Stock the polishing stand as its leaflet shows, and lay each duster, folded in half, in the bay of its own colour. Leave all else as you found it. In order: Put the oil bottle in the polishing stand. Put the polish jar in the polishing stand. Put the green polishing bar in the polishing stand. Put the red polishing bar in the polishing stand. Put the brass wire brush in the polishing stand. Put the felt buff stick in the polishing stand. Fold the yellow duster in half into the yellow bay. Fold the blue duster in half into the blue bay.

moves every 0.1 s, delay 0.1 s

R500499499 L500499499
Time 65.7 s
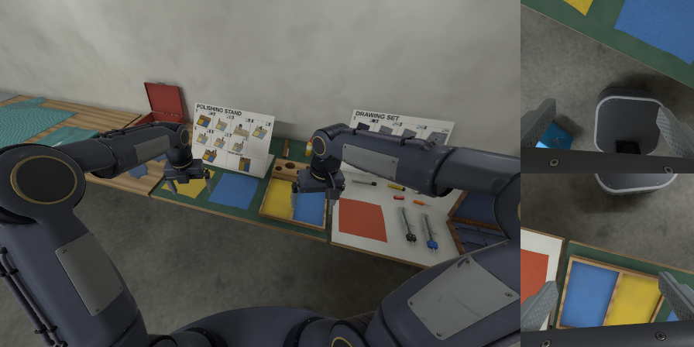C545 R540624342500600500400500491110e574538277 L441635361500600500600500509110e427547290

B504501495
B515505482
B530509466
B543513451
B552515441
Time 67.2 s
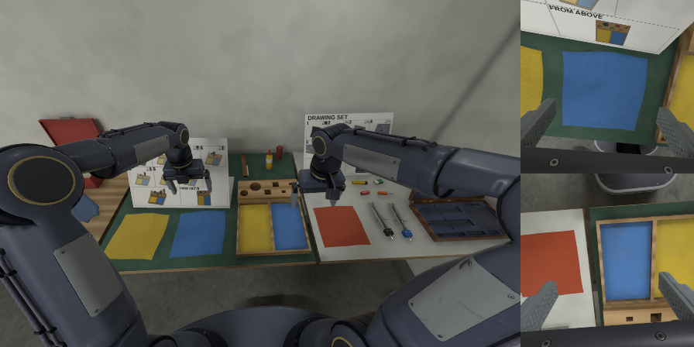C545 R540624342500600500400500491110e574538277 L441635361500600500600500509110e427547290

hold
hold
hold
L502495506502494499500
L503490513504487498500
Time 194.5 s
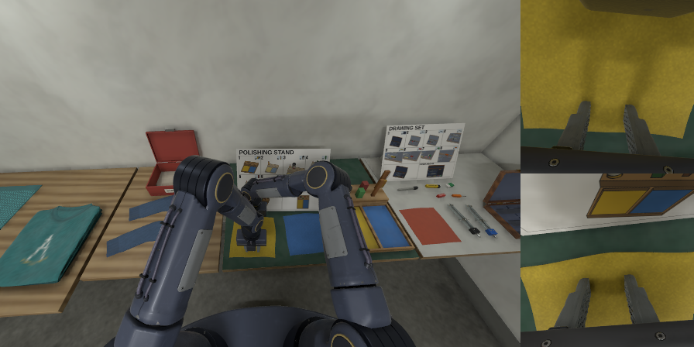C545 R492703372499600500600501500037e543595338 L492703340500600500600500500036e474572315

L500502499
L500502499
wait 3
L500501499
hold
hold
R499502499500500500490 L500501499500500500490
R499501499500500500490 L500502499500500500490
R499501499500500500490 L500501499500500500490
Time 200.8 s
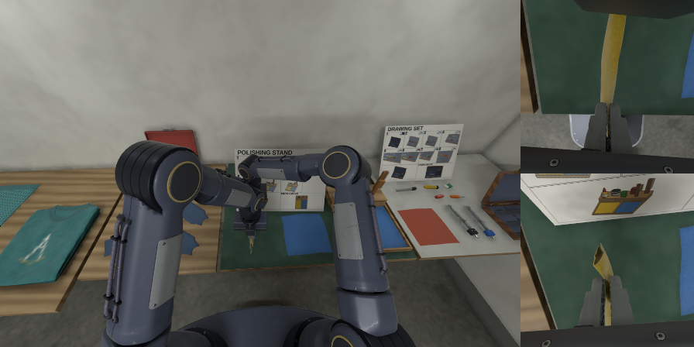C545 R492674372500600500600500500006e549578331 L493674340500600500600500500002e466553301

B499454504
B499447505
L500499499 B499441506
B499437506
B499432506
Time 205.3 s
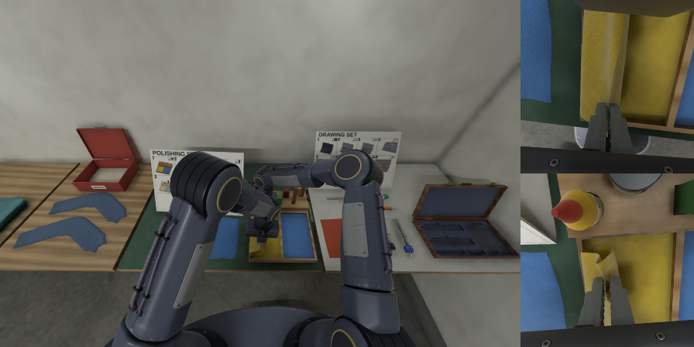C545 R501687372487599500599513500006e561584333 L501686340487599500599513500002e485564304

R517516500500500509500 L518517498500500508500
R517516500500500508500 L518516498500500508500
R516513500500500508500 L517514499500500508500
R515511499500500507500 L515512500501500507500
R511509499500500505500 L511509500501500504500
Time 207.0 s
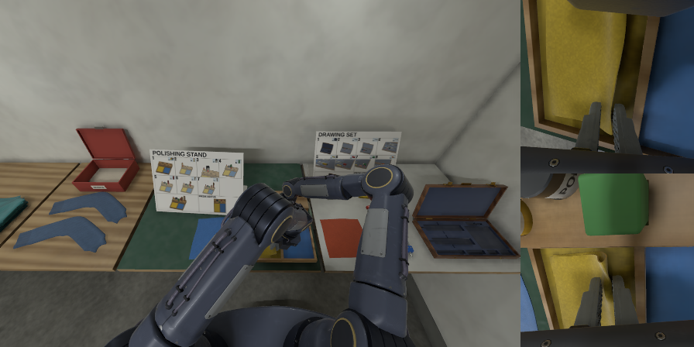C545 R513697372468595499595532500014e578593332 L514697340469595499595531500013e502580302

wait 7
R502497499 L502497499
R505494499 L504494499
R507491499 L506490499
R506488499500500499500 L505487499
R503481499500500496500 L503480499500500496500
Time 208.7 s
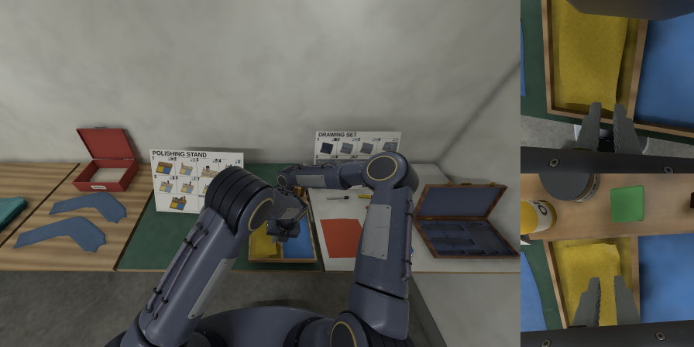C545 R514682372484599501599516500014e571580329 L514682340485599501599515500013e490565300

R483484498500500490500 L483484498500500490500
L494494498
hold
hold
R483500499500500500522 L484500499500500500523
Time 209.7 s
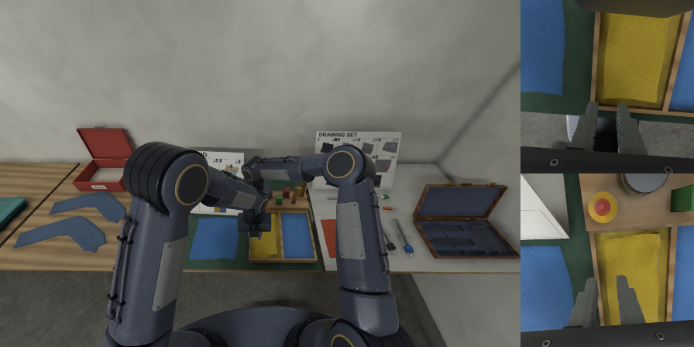C545 R491675371500600500600500501034e545579332 L491674339500600501600500501034e464552300

R462501498500499500500 L462500498
R464502499 L463501498499499500500
R464504499 L464505498
R467508499 L467509498
R468515499 L470515497
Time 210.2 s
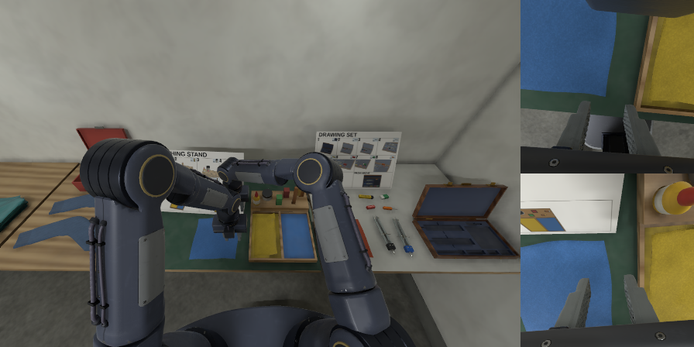C545 R473676371500600500600500502036e533584332 L473675338500600500600500503036e454551300

R470521500 L472520498
R473525499 L474525498
R475528498 L474528498
R476528498 L475528498
R477526498 L477526499
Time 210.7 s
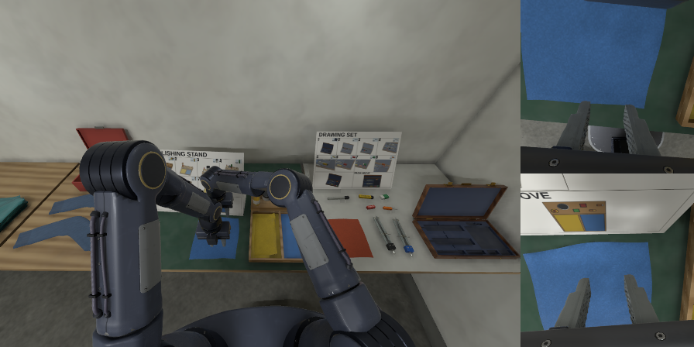C545 R456689370500600500600500502036e515600331 L457689337500600500600500503036e446559309

R486516499 L486515499
L496504499
hold
hold
hold
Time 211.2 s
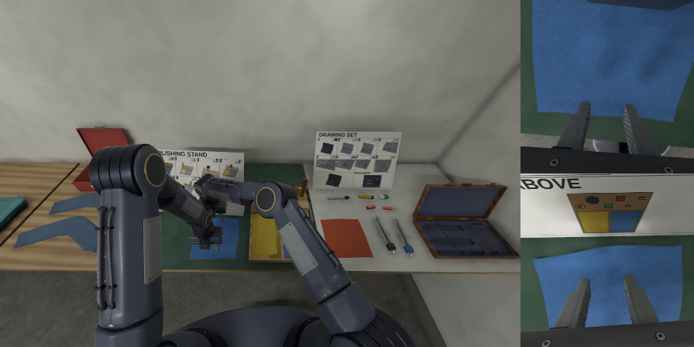C545 R451695370500600500600500502036e511605330 L452694337500600500600500503036e444562311

hold
L502499499
R502499499
L502499499
hold
hold
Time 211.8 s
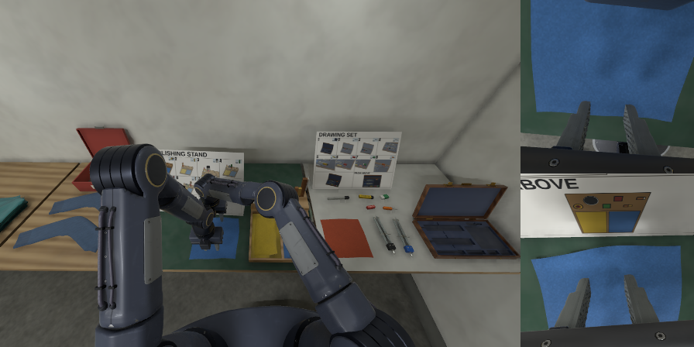C545 R451695370500600501600500502036e511605330 L452694337500600500600500503036e445562311

hold
R500505499 L501507500
R500511499500499501500 L501514501
R501515499 L501517501
R502514499 L501515501
R501508499 L500509499
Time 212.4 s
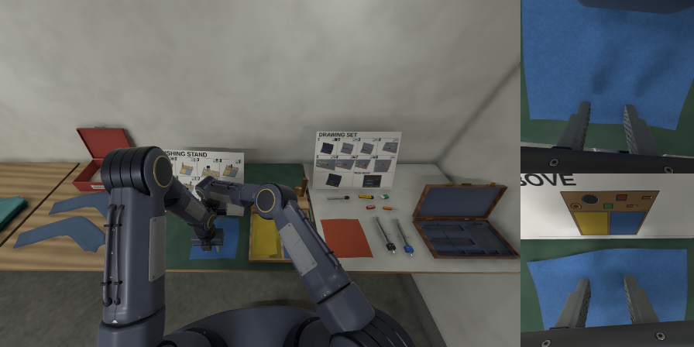C545 R451699370499600500600501503036e511608330 L452699337500600500600500503036e445566315

hold
hold
hold
hold
R500502499 L501502499
R500506499 L501505499
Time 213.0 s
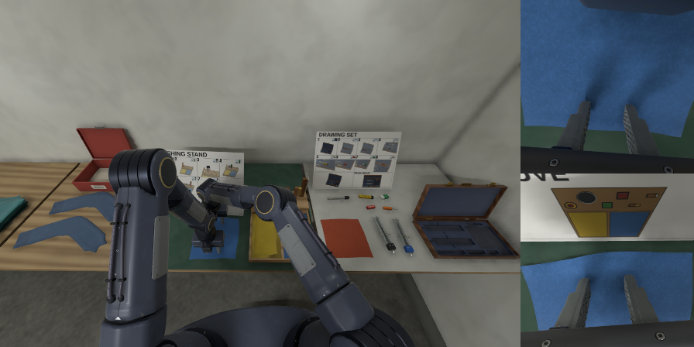C545 R451701370499600500600501503036e511609330 L452702337500600500600500503036e446568316

R500506499 L500505499
R501503499 L500503499
R501503499
hold
L500502499
R501502499
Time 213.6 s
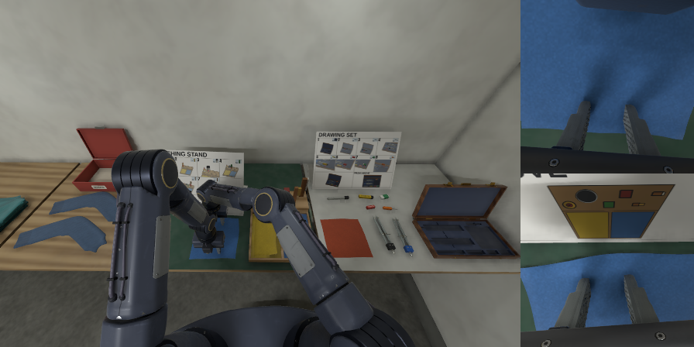C545 R451703370499600500600501503036e510611330 L452703338500600500600500503036e446569317

L500501499
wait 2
R501502499500500500490 L500501499501499500490
R501502499500500500490 L500501499501499500490
R501502499500500500490 L500501499500500501490
hold
R501502499500500500490 L500502499500500500490
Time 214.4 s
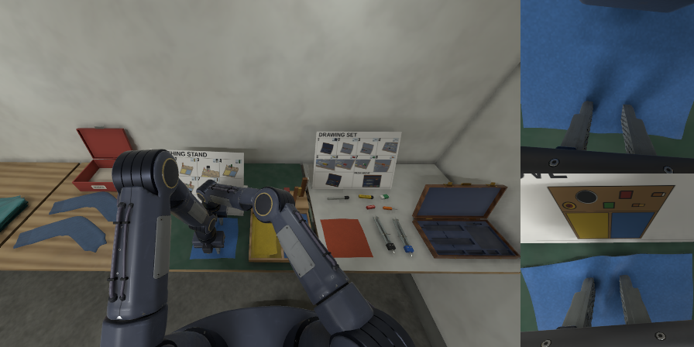C545 R451703370500600500600500503027e510611330 L452703338500600500600500503026e446569317

R501502499500500500490 L500502499500500500490
R501502498500500500491 L500501499500500500490
R501502498500500500491 L500501499500500500492
R501502498500500500491 L500501499500500500494
L500502499
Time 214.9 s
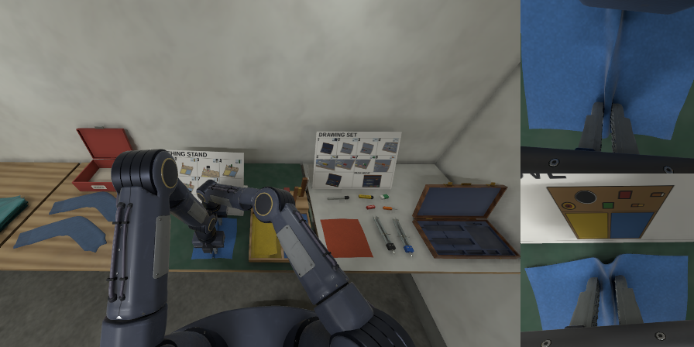C545 R451703370500600500600500503008e510611330 L452703338500600500600500503007e446569317

R501502499
L500501499
hold
hold
hold
L500502499
hold
hold
L500501499
hold
hold
hold
L500502499
hold
hold
L500501499
hold
hold
hold
L500502499
hold
hold
L500501499
hold
hold
L500502499
hold
hold
L500501499
hold
hold
hold
L500502499
hold
hold
L500501499
hold
hold
L500502499
hold
hold
L500501499
hold
R501503499
L500502499
R501502499
hold
L500501499
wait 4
R501501499
R501500498 L500500499
R501499499 L500499499
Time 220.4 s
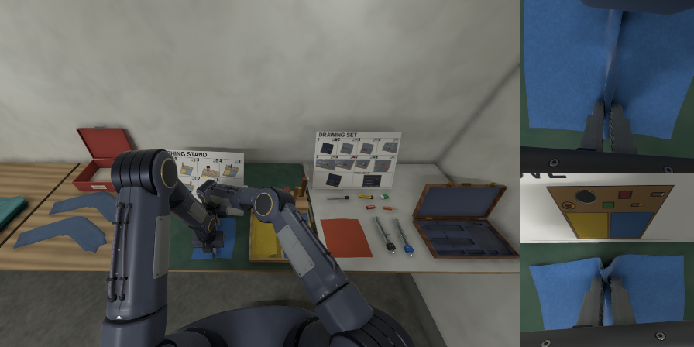C545 R451703370500600500600500503008e510611330 L452703338500600500600500503007e446569317

R501498499 L500498499
R500496499 L501497499
R500496499 L501496499
R501497499
R501498499
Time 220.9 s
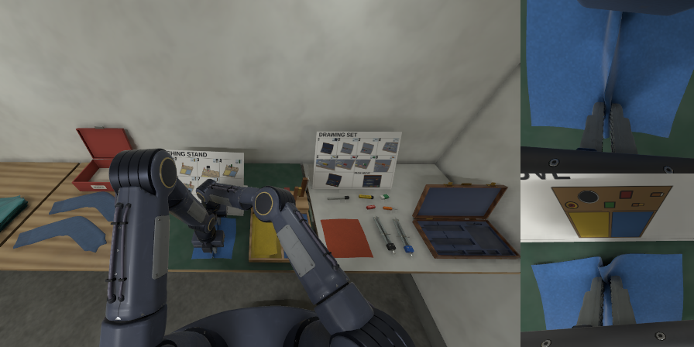C545 R451702370500600500600500503008e510610330 L452702338500600500600500503007e446568316

hold
hold
R501495499 L501494499
R501489499 L501489498
R500483499 L501484498
R500479499 L501480499
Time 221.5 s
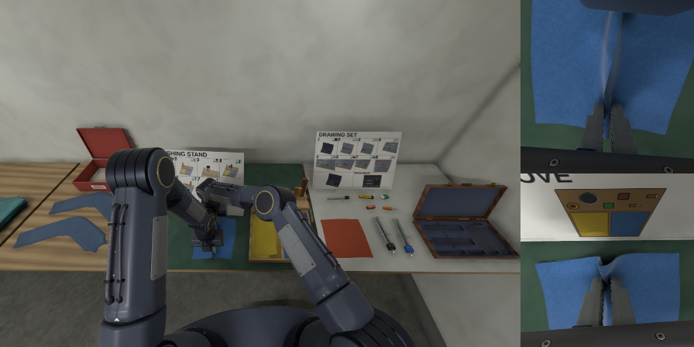C545 R451699370500600500600500503008e511607330 L452699337500600500600500503007e445565314

R501476499 L501476500
R502473498 L501474499
R502471499 L500471499
R502471499 L500470499
R501471499 L501470500
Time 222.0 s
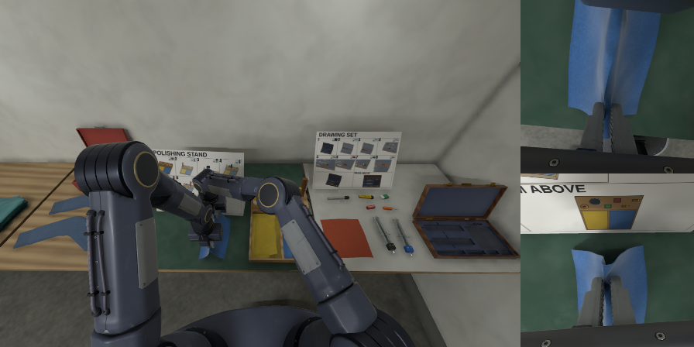C545 R451687370500600500600500503008e513600330 L452687337500600500600500503007e443557306

R500472499 L501472499
R500474499 L501474499
R500478499 L501478499
R501486499 L501487500
L501495500
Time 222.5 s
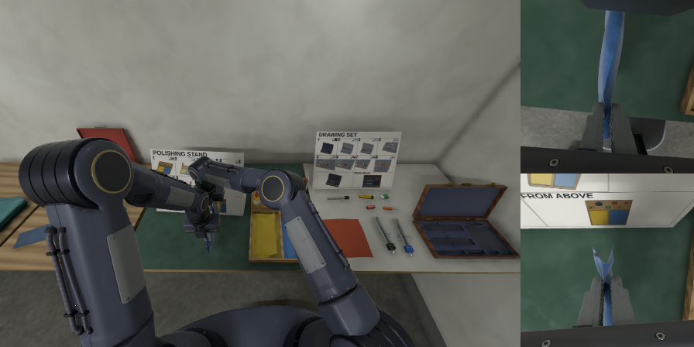C545 R451672370499600500600501503008e514591328 L452672338500600500600500503007e440548296

hold
hold
hold
hold
hold
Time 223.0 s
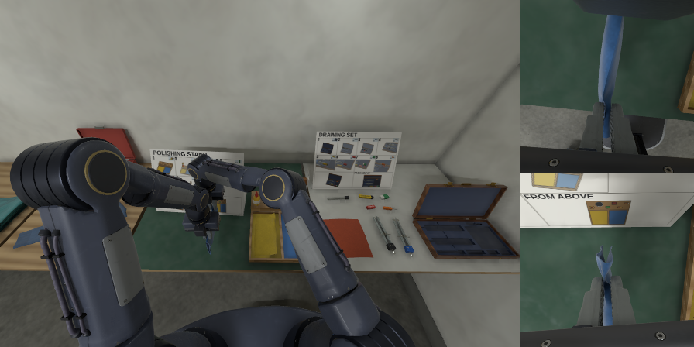C545 R451672370500600500600500503008e514591328 L452672338500600500600500503007e440548295

hold
hold
hold
hold
hold
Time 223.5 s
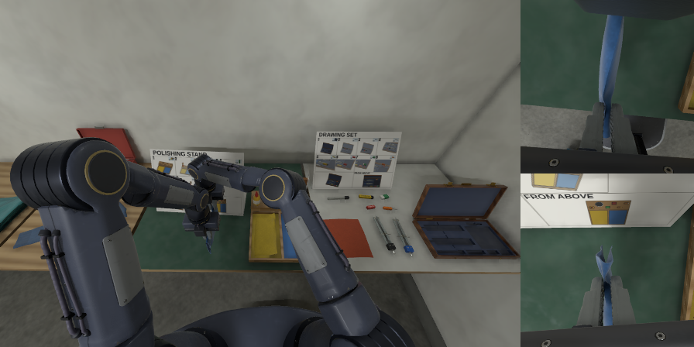C545 R451672370500600500600500503008e514591328 L452672338500600500600500503007e440548295

hold
hold
hold
hold
R507499500 L507500499
R515499500 L515500499
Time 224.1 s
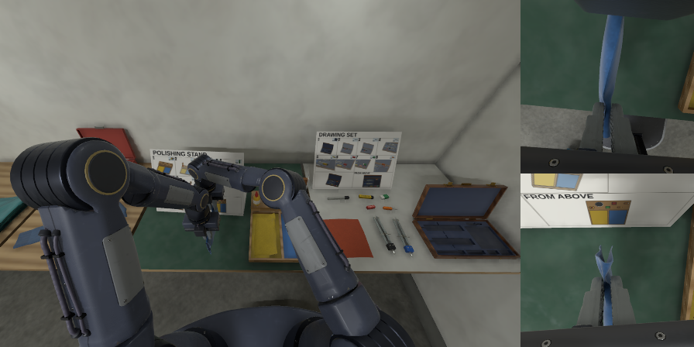C545 R451672370500600500600500503008e514591328 L452672338500600500600500503007e440548295

R524499500 L523500499
R528500500 L527499499
R531500500 L531499499
R532499500 L533499499500501500500
R535499500 L535499499
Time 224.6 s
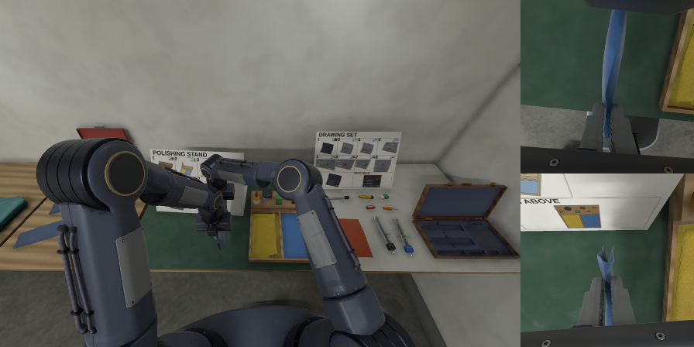C545 R463672370500600500600500503008e524586331 L464672338500600500600500503007e447548297

R538500500 L537500500
R538500500500501500500 L537501501
R538500500 L537501501
R536499500e529494500 L535501501
R534499500 L533501500
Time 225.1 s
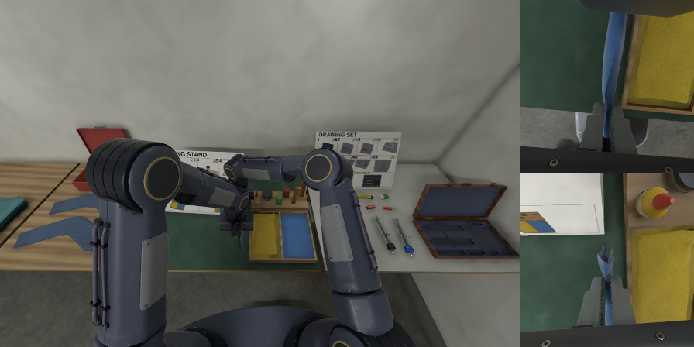C545 R482673371499600500600501502008e540579331 L483672339500600500600500502007e459550299

R530499501 L529500500
R526499500 L526500500500501500500
R522499500 L522500500
R517499499 L517499500
R510499499 L509498500
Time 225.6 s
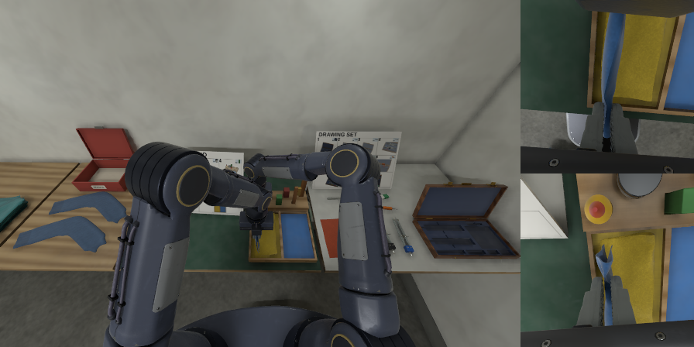C545 R497672372499600500600501502008e552575330 L498673340499600500600501502007e469553300

L502499499
hold
hold
hold
hold
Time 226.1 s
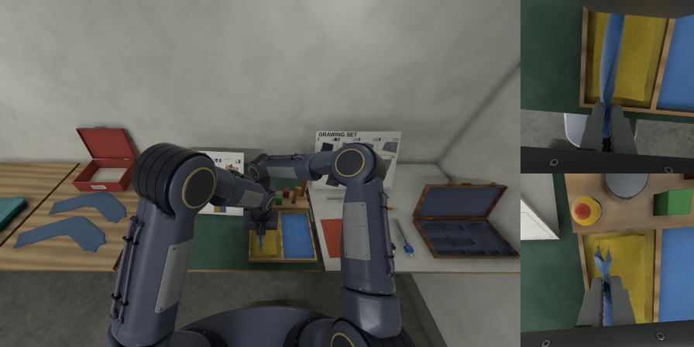C545 R500672372499600500600501502008e554575330 L500673340500600500600500502007e470553300

R499499499
L499500499
hold
R499500499
L499499498
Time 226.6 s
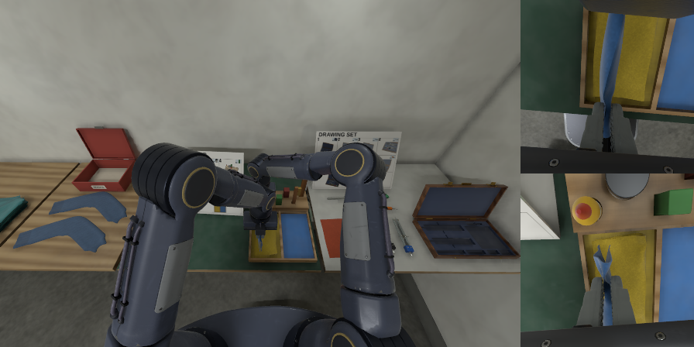C545 R500672372499600500600501502008e553575330 L500673340500600500600500502007e470553300

hold
B500497500
B499488500
B498474500
B497459500
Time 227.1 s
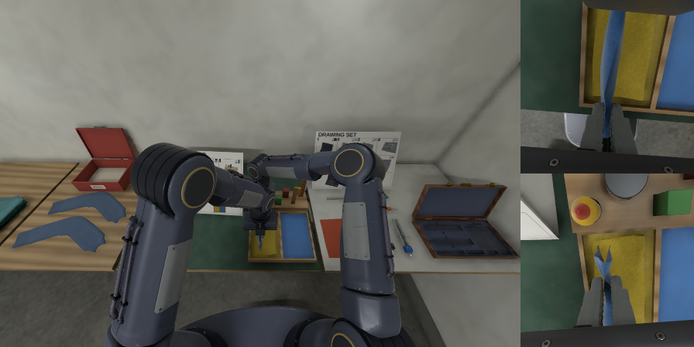C545 R500672372500600500600500502008e557575330 L501673340500600500600500502007e473553300

B497449500
B496444500
B496442499
B496442499
B496448500
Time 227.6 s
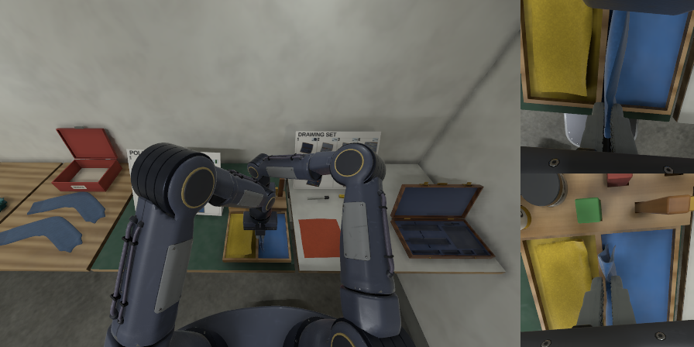C545 R500672372500600500600500502008e557575330 L500673340500600500600500502007e473553300

B497459500
B498472500
B499486500
R498499499
hold
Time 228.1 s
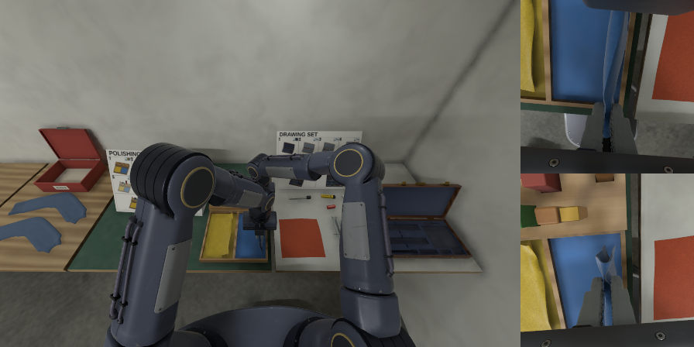C545 R499672372499600500600501502008e552575330 L499673340499600500600501502007e468553300

hold
hold
hold
hold
hold
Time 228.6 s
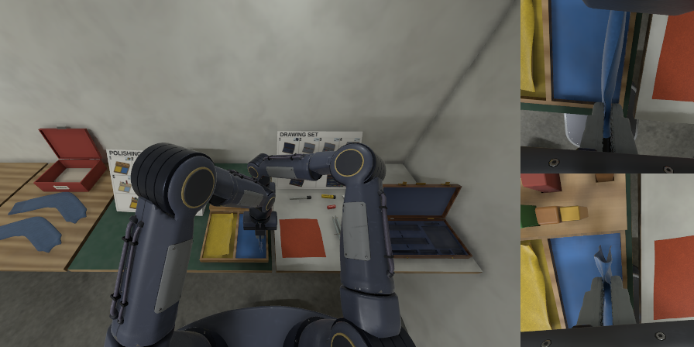C545 R500672372499600500600501502008e553575330 L500673340500600500600500502007e470553300

hold
hold
hold
hold
hold
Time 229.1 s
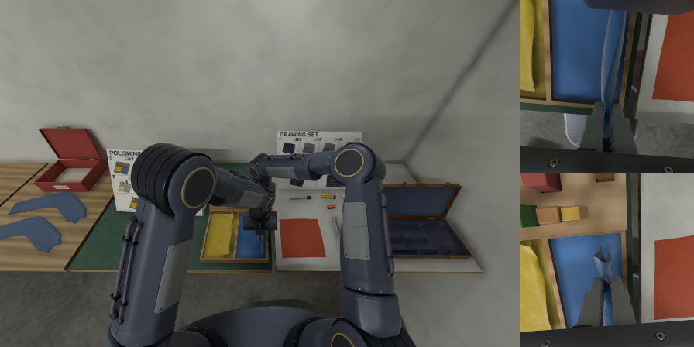C545 R500672372499600500600501502008e553575330 L500673340500600500600500502007e470553300

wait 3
R504502499 L505502499
R508505499 L511505499
R509510499 L511510498
R507514499 L507513499
R502515499 L501514499
R497514499 L497513499
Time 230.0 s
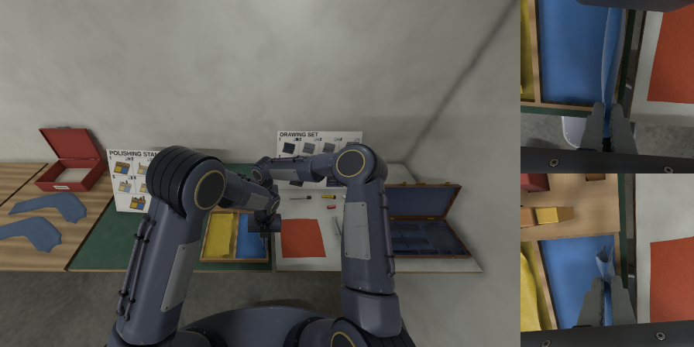C545 R503677372499600500600501502008e555577331 L504677340499600500600501502007e474557302

R492510499500500498500 L492511499500500498500
R488509499500500496500 L488509500500500496500
R485509499501500493500 L485509499500500493500
R483511499501500491500 L483511499500500491500
R481513499500500491500 L482513499501500490500
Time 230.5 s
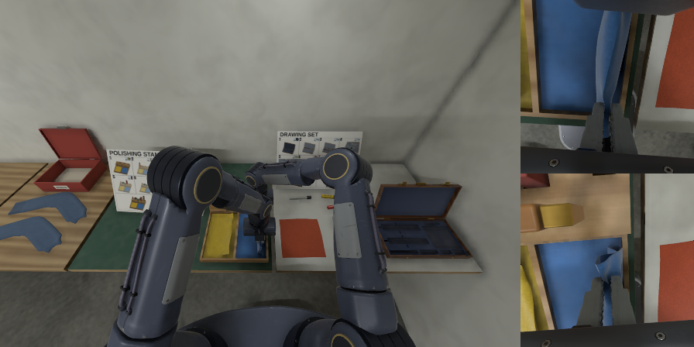C545 R499683372505600500600495502008e547581333 L499683340505600500600495501007e469559306

R481516500500500491500 L482515499501500490500
R482516499501500490500 L482515499500500491500
R483515499501500490500 L482515499500500491500
R483514498500500491500 L483514499500500491500
R484514498500500492500 L484514499500500491500
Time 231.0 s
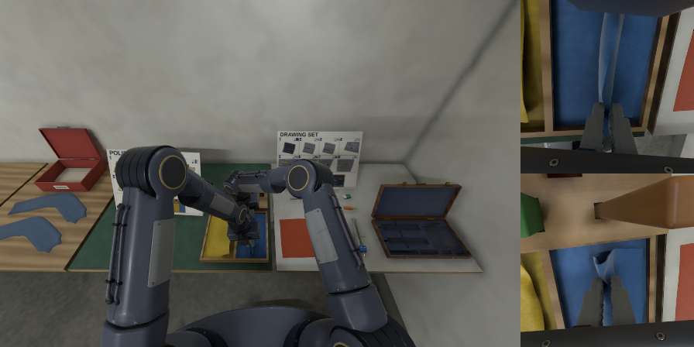C545 R489691372523597501597477502008e529591334 L490691340523597501597477501007e450564314

R486512499501500493500 L486512499500500492500
R489509499501500495500 L489509499500500495500
R493505499500500497500 L493506499500500497500
R498502499 L497503499
hold
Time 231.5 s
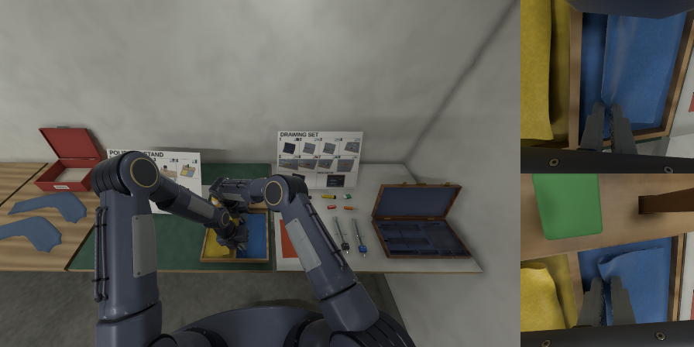C545 R482697372534594501594466502008e516601332 L484697339534594501594466501007e434573317

hold
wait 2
L501499499
R502499499 L502499499
hold
R501499500
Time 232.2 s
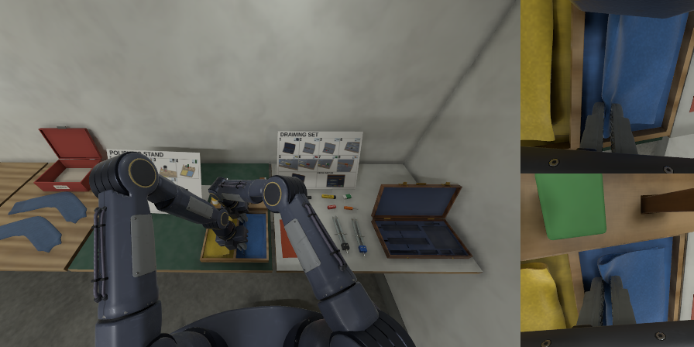C545 R482697372534594501594466502008e516601332 L483697339534594501594466501007e433573318

hold
hold
hold
R501499499500500500508 L500499499500500501508
hold
L501499500500500500500
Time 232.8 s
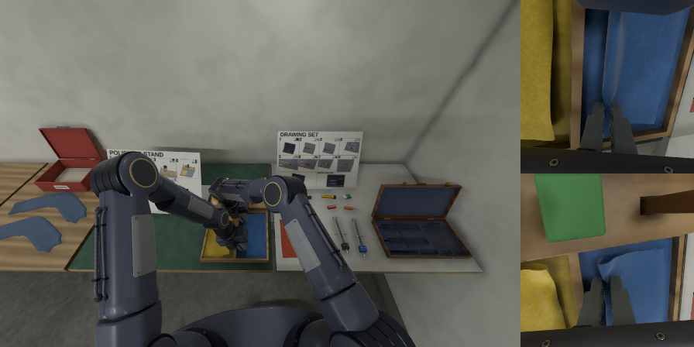C545 R482697372534594501594466502008e516601332 L483697339534594501594466501007e434573318

hold
hold
hold
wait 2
R498497499 L498497499
R495494499 L495494499
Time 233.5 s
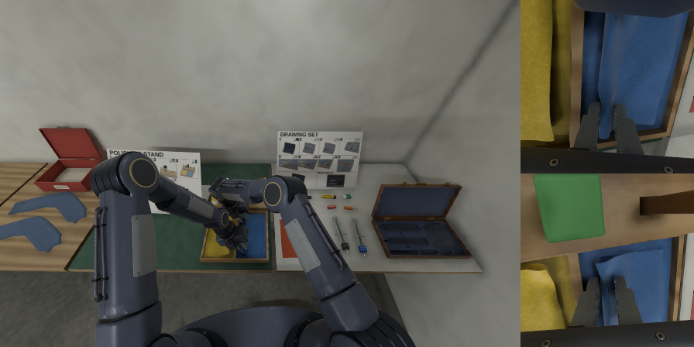C545 R482697372534594501594466502016e516601332 L483697340534594501594466502015e433572317

R493490499 L494491499
R494487499500500501500 L494488499500500501500
R497481499500500504500 L497481498500500504500
R500474499500500508500 L501474498500500508500
R505469499500500513500 L506470498500500513500
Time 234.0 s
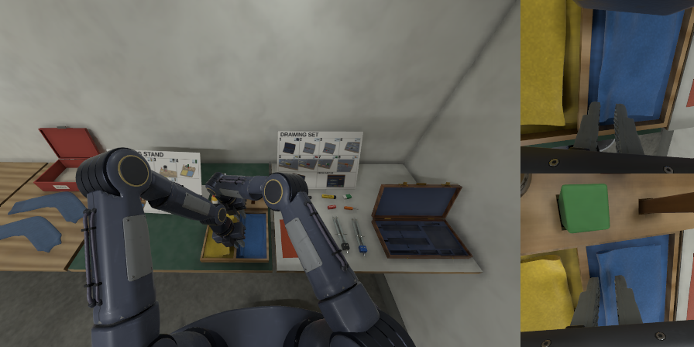C545 R480689372528596501596472502016e519594331 L481689339529596501596471502015e437564312

R510467500500500517500 L510467499499500517500
R516468499499500519500 L516467500499500519500
R520471499499500518500 L519470501500500518500
R514482500500500511500 L514480500500500512500
R504494499
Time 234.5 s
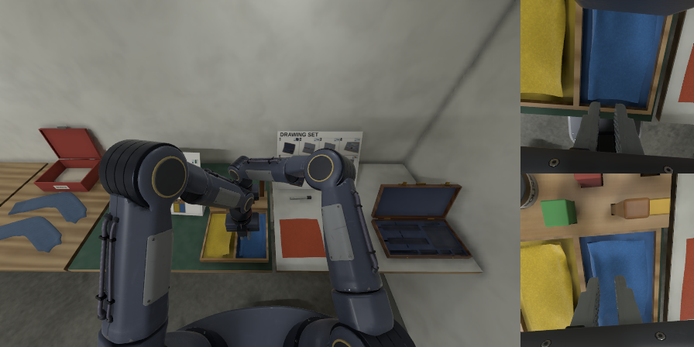C545 R486674372500600500600500502016e542579332 L487673340500600499600500502015e460552301

hold
hold
hold
hold
L501500499
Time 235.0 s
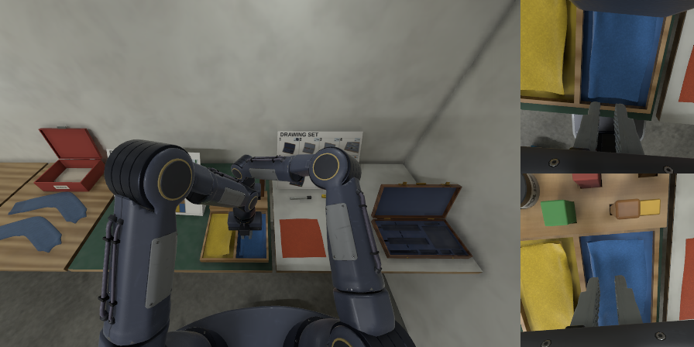C545 R486674372500600500600500502016e542579332 L487674340500600499600500502015e461552301

hold
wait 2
R511481496500500501540 L488490495500500500540
R522463493500500501540 L475480492500500500540
R529455491500500500540 L469474491501500500540
R530459491499500500540 L468474492500500500540
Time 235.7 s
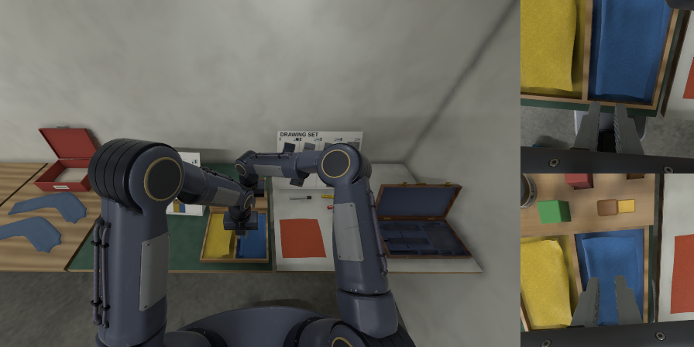C545 R491667371499600500600501502022e548573329 L483670338500600499600500502015e457549297

R533465491499500500540 L469475493500500500540
R535471490500500499540 L469477493500500500540
R538477488500500499540 L468478491500500501540
R542481487500500500531 L466479490500500501540
R545484487 L467481490500500500540
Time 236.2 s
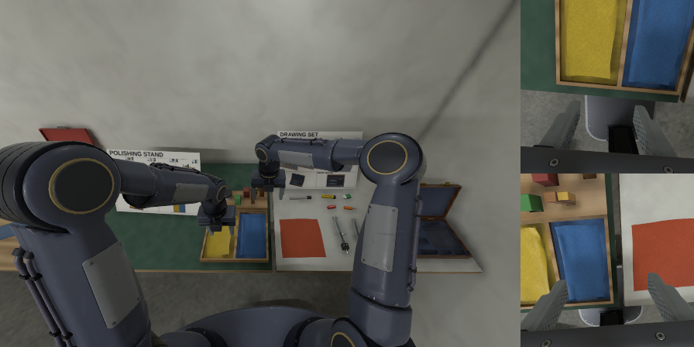C545 R509649366500600500600500502094e563560318 L466657334500600500600500502065e443541285

R545485487 L468482490499500500531
R545486486 L468482490
R547486484 L466482490
R546487483 L466482491
R547487483 L466481491
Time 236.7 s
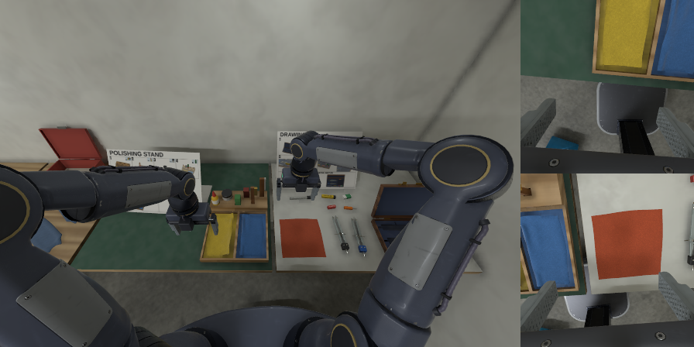C545 R534641360499600500600501502110e578552303 L448647329500600499600500502110e431538272

R547487484 L467482491
R544488485 L469484492
R528492490 L480489494
hold
hold
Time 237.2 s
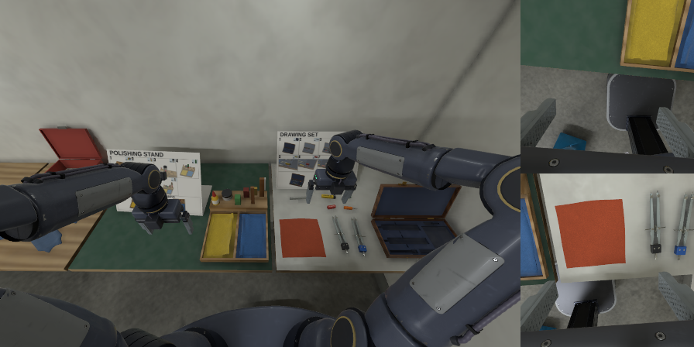C545 R556635353499600500600501502110e585546288 L432638325500600499600500502110e425537261

hold
hold
R500499498
R500499498
R499499498 L499499500
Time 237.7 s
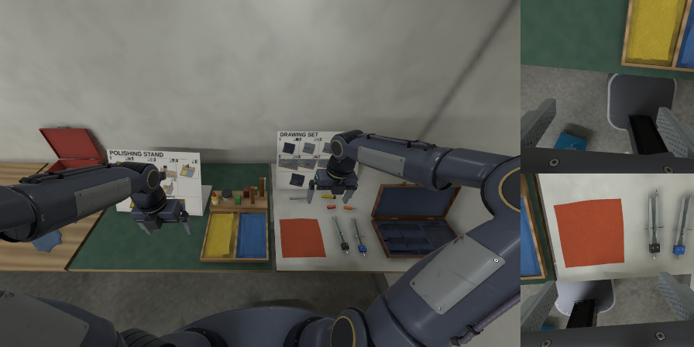C545 R556635353499600500600501502110e585546287 L432639325500600499600500502110e425537260

hold
hold
R500500499
hold
hold
